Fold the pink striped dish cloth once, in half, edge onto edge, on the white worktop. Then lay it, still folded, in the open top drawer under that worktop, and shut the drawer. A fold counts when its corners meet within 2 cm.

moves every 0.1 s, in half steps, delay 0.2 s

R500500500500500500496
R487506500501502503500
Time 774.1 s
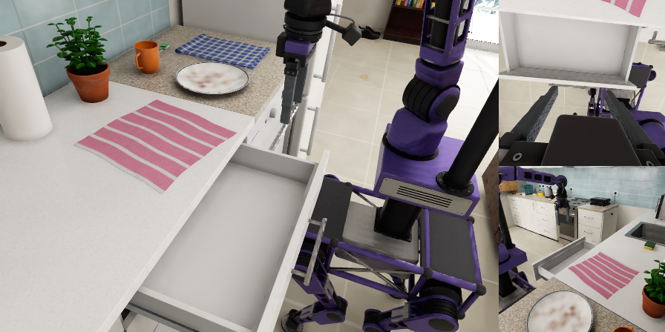C539 R526593399501600500534500594080e600522446

R469518498503506505489
R446532498504510508500
R425542499507514511482
R413550497508516513500
R408552498510518514488
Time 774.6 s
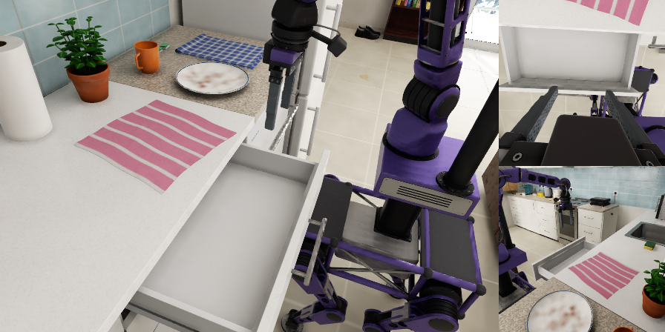C539 R517598399496600502540499592074e596524444

R408552500510518514500
R408552498508518515493
R408552498508518515500
R408552498510518516492
R408552498510518516500
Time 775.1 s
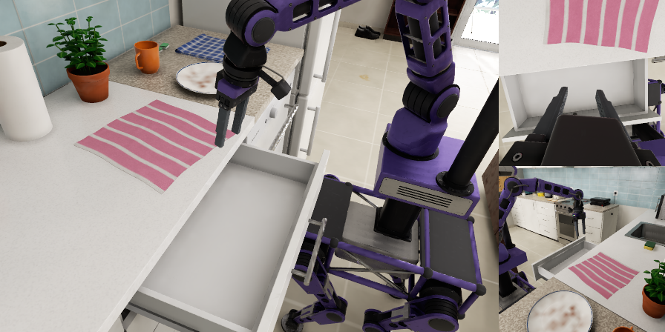C539 R492613399486598513555497584047e579534434

R410550499508516515493
R410550499508516515500
R410550499510516516497
R423544498508514513500
R442532498505512510500
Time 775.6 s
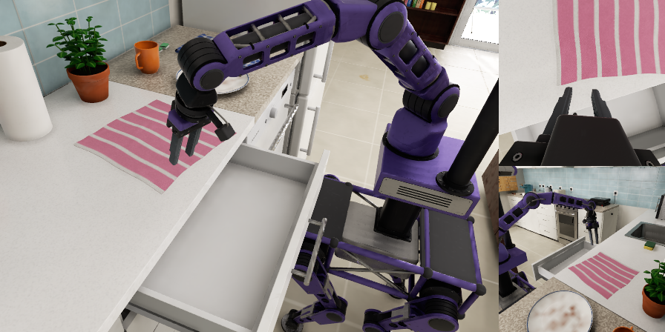C539 R467627398476594524568498573029e562553424

R465518499504508508500
hold
R496500499
hold
hold
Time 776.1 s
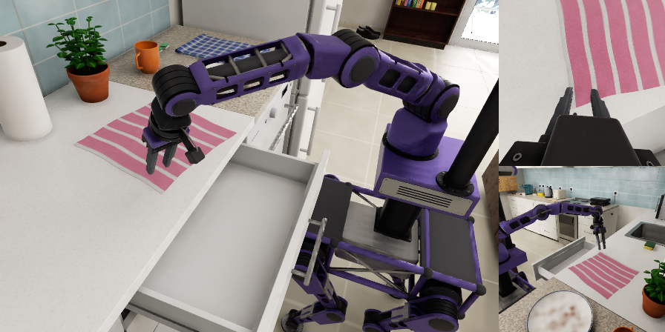C539 R457633398473591530574500568029e553571418

R501514496
R504534489503498503500
R504544489504498506500
R502540492
R501528498
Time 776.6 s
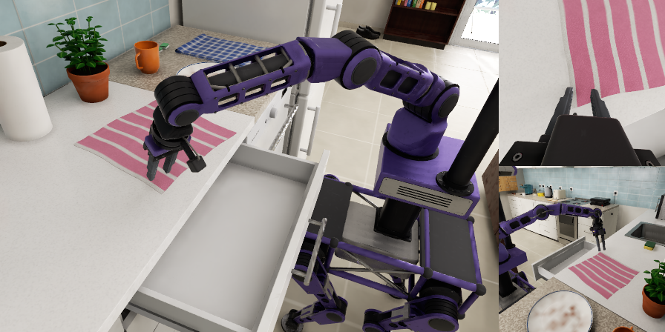C539 R457638396471590531573500568029e553571417

R501518498
R500508500
R500510500
R500510500501500498497
R500510500501500498490
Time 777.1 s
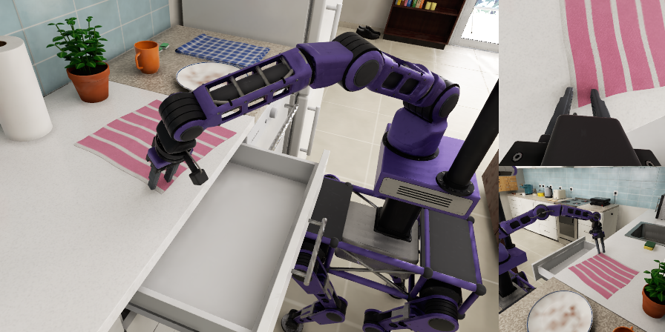C539 R457643396469590532573501568030e554572416

R500510500498500499505
R500510500498500499509
hold
hold
hold
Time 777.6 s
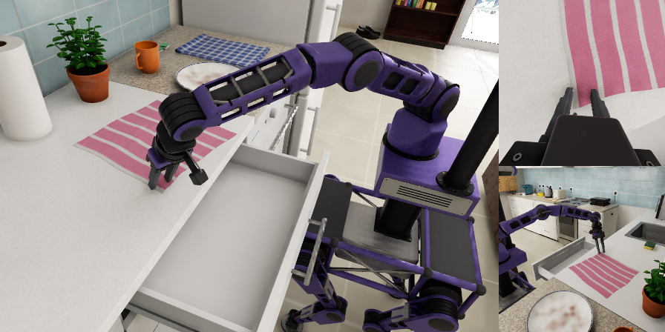C539 R457643396470590532573501568029e554572416

hold
R500510500500500500490
R500510500500500500490
R500508500499500497497
hold
R500510500500500500492
R501508498500500500492
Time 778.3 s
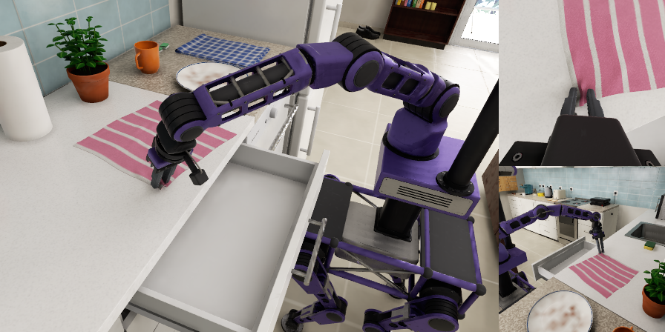C539 R457643396470590532573500568017e554572416

R501508498498500499495
R500510500
hold
R500510500501500498500
hold
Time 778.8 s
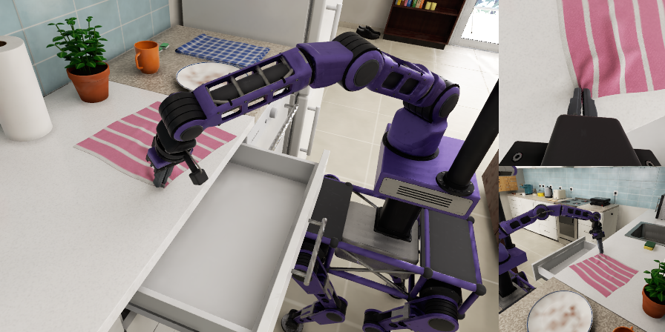C539 R457643396469590531573501568003e554572416

R502508501
hold
hold
R500510500
hold
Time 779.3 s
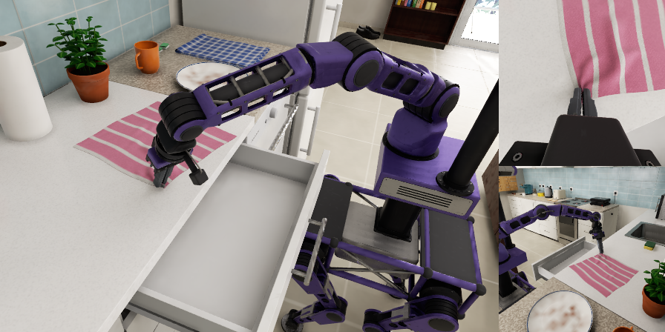C539 R457643396469590532573501568003e554572416

hold
R501488503494494498500
R506472508489488496500
R511452518482484496500
R517446526480480496500
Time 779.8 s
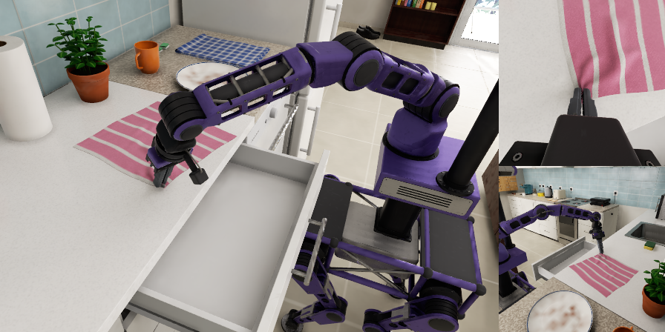C539 R457642396470590530572501570003e554570417

R524444537478478495500
R532450546478478495500
R539458555478478495500
R544466560478478495500
R546476565478478495500
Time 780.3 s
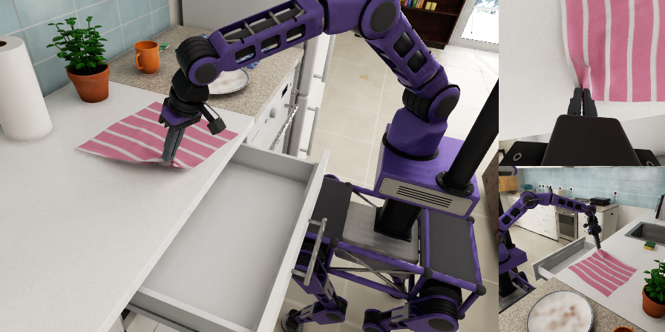C539 R462628404469595507558513580003e562549433

R550486566478478495500
R552498567480478496500
R550506566480480496500
R543510556482482496500
R533510542486486498500
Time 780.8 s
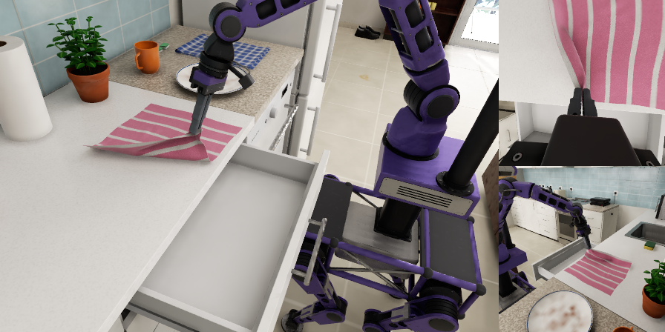C539 R475623422473595482541528587003e574534455

R518508523492492498500
hold
hold
hold
hold
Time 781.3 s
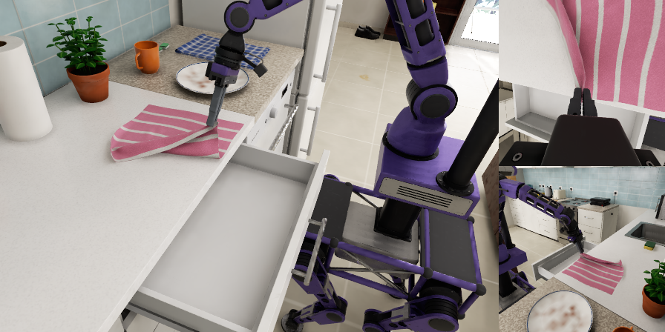C539 R483624431478593470533537587003e578532464

hold
hold
R501490504497494501500
R503480509496490501500
R506474514494486498500
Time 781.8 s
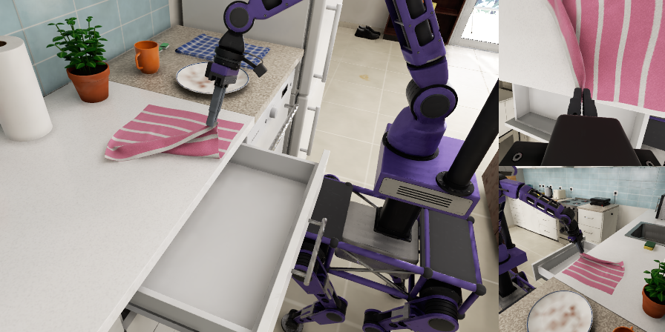C539 R483624431478593470533536587003e577532464

R508476515495484496500
R509480518493484496500
R508486520492486498500
R510490522494486498500
R514494523494484498500
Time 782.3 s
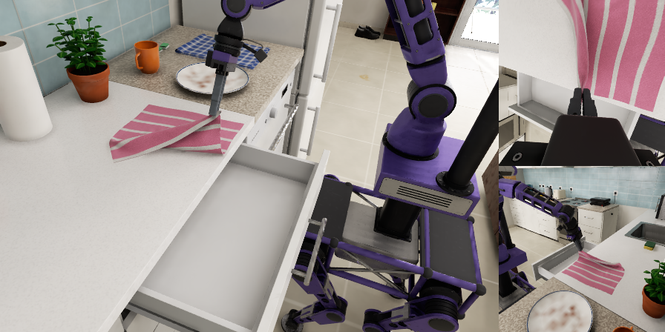C539 R484618435483591463522540589003e578532468

R514496523494486498500
R510498520494488498500
R505498510
hold
hold
